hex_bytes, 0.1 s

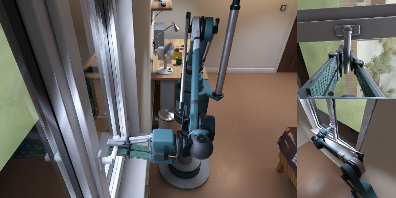R -133 571 532, -100 1 6, -1 -100 8, 16. Camera 2032, -1 57 82, 100 2 0

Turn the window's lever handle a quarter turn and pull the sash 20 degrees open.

8008177FF7F87FF7B3FFF
